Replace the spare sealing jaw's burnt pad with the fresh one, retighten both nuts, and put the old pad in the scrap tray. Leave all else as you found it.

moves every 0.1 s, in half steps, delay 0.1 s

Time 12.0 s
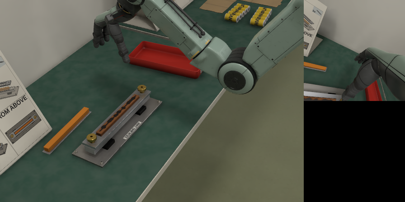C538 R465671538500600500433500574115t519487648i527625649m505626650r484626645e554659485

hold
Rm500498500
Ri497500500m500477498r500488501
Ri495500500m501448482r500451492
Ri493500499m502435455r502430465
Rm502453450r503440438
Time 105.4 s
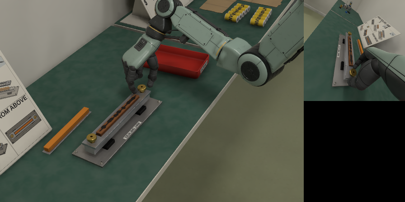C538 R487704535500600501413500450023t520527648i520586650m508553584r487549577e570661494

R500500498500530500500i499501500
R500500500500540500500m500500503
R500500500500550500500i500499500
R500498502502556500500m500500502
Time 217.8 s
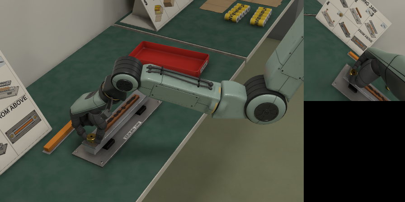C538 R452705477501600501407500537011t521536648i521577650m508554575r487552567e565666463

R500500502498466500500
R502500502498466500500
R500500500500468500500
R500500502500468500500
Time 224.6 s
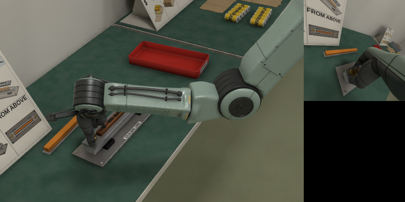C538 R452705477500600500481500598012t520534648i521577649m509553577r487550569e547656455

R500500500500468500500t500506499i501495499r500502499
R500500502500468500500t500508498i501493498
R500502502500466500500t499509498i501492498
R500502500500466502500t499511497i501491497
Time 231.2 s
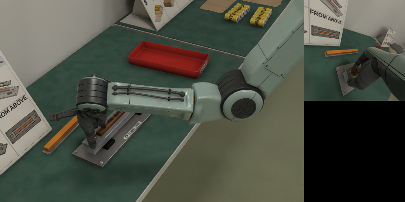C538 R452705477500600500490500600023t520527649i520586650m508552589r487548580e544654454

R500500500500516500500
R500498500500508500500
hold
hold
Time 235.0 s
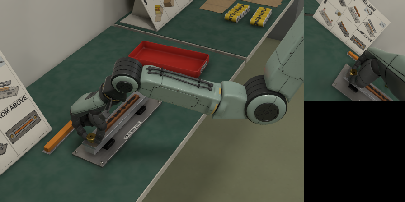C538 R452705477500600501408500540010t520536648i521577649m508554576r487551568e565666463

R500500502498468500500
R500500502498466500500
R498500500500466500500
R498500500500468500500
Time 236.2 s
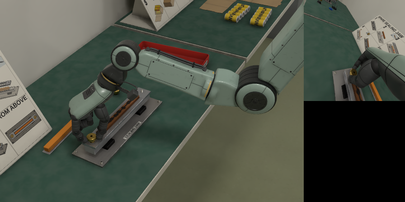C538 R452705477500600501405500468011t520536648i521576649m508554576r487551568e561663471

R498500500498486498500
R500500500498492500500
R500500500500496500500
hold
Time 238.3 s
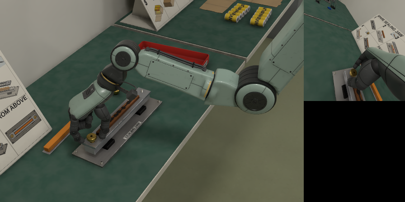C538 R452705477501600500402500483024t519527648i520586649m508553588r487548579e563664469

R500500500502554500500
R500498498502556500500
R500500498502558500500m499500501
R500500500502556500500
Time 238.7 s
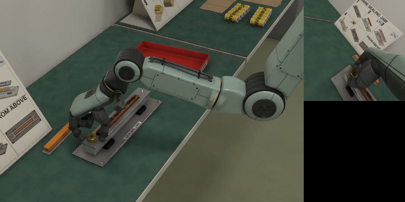C538 R452705477501600500403501526024t519526648i520586649m508553589r487548579e565666464

R500498500502556500500
R500500500502558500500
R500500500502558500500
R500500498500556500500
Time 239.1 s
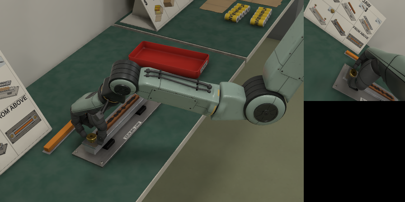C538 R452705477500600500424500565024t519526648i520586650m508553589r487548579e563665460

R498500498500556498500
R500500500502558498500
R500500500502558498500
R500502498500556498500
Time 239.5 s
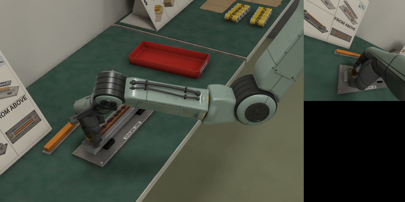C538 R452705477500600500458500591024t519526648i520586650m508553589r487548579e554661456

R500500500500552498500
R500500500500546498500
R500500500500536498500
R500500500500526498500
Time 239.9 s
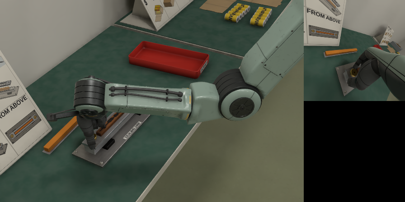C538 R452705477500600500492500600024t519526648i520586650m508553589r487548579e544654454

R500498500500518500500
hold
hold
hold
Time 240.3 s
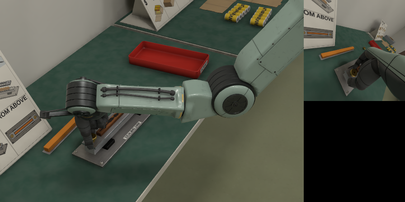C538 R452705477500600500500500600024t519526648i520586650m508553589r487548579e542653454

Rt500502500i499499500
R502502500t500501500i499500500
Rt500505500i500496500m500500498r500501499
R502500500500500498500t500501500i500499500m501500500r500500501
Rt500504500i500496500m500500501r500500501
Rt500506500i501494500
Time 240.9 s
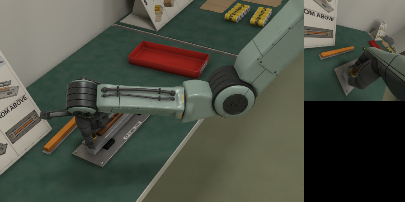C538 R452705477501600500500500600020t520530648i520584650m508553588r487548579e542652454

Rt500510500i501491500
Rt500506500
Rt500503499i500497499m500500499r500500499
Rt501508497i501492497m500500496r500500496
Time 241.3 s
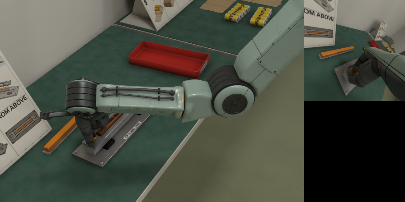C538 R452705477501600500500500600012t520535649i521578650m508553590r487548580e542652454

Rt501513496i502488496
Rm500500496r500500496
R500498500500498500500t501514497i502488497m500500496r500500497
R500498500500494500500m500500496r500500497
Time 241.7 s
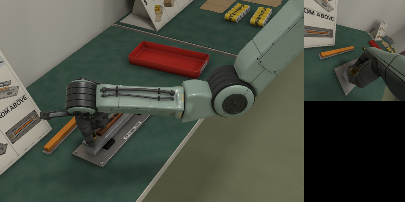C538 R452705477501600500500500600010t520536648i521577649m508553584r487548575e542653454

R498498502500490502500m500500496r500500497
R498500502500484500500t501513496m500500496r500501497
R500500500500480500500
R500500500500476500500m500500497r500501497
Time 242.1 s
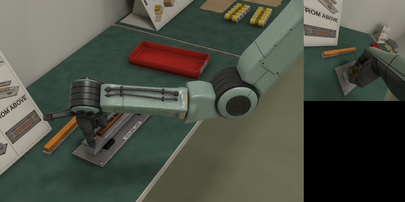C538 R452705477501600500489500599010t519536648i521577649m508553580r487549571e545655454

R500500500500470500500m500500497r500501497
R500500502500468502500
R500498502500468502500m500501498r500501498
R500500500500466500500
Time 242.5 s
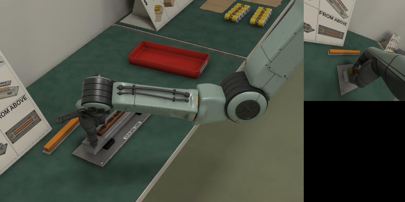C538 R452705477501600500466500594010t519536648i521577649m508553576r487550568e552659456

R500500500498466500500
R500498500498468500500
R500498500500468502500
R500500500500466502500
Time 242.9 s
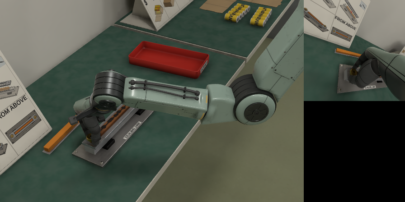C538 R452705477501600500443500582011t519536648i521577649m508554576r487551567e558663458

R500500500500466500500
R500500502500466500500
R500500502498468500500
R500498500498468500500
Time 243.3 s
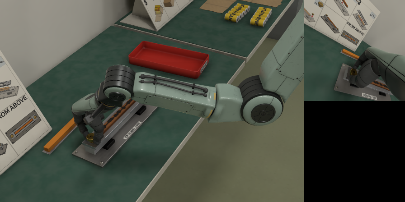C538 R452705477501600500424501565011t519536648i521577649m508554576r487551567e562665460

R500500500500466502500
R500500500500466502500
R500498500498468500500
R500500500498468500500
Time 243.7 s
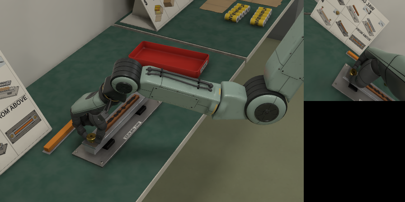C538 R452705477501600500410501543011t519536648i521577649m508554576r487551567e565666462

R500500500500466500500t503513497r500501500
R500498500500466500500
R500500500498468500500
R498500500498468500500
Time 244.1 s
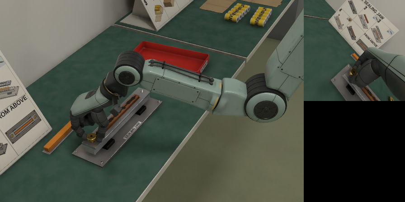C538 R452705477501600501402501518011t520536648i521577649m508554576r487552567e566666465

R500500500498466500500
R500500500500466500500
R500500500500468500500
R500500500498468500500
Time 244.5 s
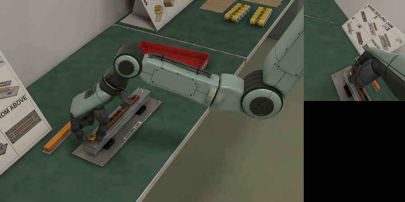C538 R452705477501600501400501493011t521536648i521577649m508554576r487552567e564665468

R500498500498468500500
R500498500498470500500
R500498500498472500500
R500500498500478500500
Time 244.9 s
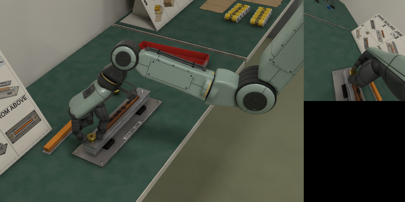C538 R452705478501600500405501470011t521536648i521577649m508554576r487552567e561663471

R500500498500482500500
R500498500500486500500
R500500500500492500500
hold
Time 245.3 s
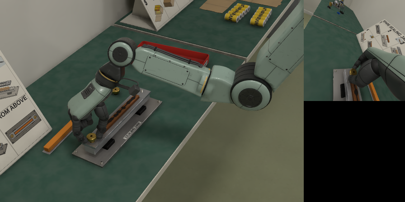C538 R452705478500600500408500460011t521536648i521577649m508554576r487552567e559662472

hold
Rt500511497i501490497
Rt500504499i500496499
Rt500499500i500501500
hold
Rt500499500i500501500
hold
Rt501498500i500502500
Rt500492500i499506500m500499503r500499503
Ri499506500m500499508r500498507
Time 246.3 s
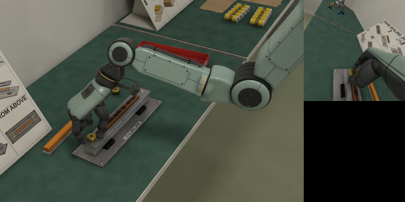C538 R452705477500600500408500460017t521532649i521581650m508554576r487551568e559662472

Rt499495500m500498509r500497508
Rm500499508r500498508
R500500500500506500500t499500500m500500503r500499505
R500500498500516500500m500500503r500500503
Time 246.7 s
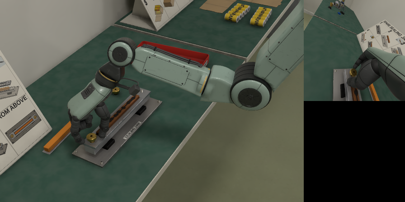C538 R452705478500600500408500461023t520526649i520586650m508552586r487548578e559663472

R502500498500526500500m500500503r500500502
R502500500500534500500
R500498500500546500500m500501502
R500500500500554500500
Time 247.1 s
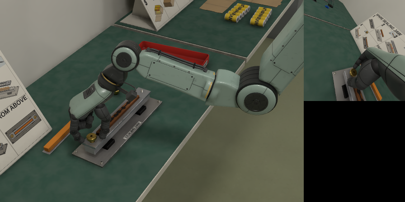C538 R452705477501600500401501487023t520526649i520586650m508552589r487548580e563665468

R500500500502556500500
R500500498502556500500
R500500498502558500500
R500498500502558500500
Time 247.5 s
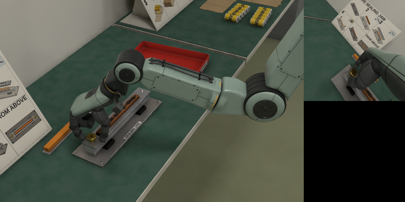C538 R452705477501600500405501531024t520526649i520586650m508552589r487548580e566666464

R500498500502556500500
R498500500502556500500
R498500500502558498500
R500500500500558498500
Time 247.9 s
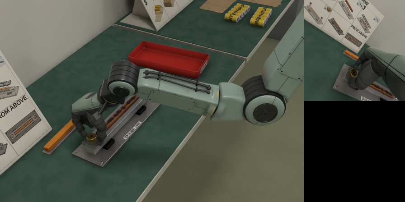C538 R452705477500600500427500568024t520526649i520586650m508552589r487548580e562664460

R500500498500556500500
R500500498502556498500
R500500500502558498500
R500500500500556498500
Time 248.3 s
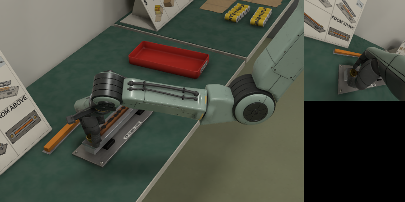C538 R452705477500600500463500593024t520526649i520586650m508552589r487548580e553660456

R500500500500550498500
R498498498500542498500
R500500500500530498500
R500500500500520498500
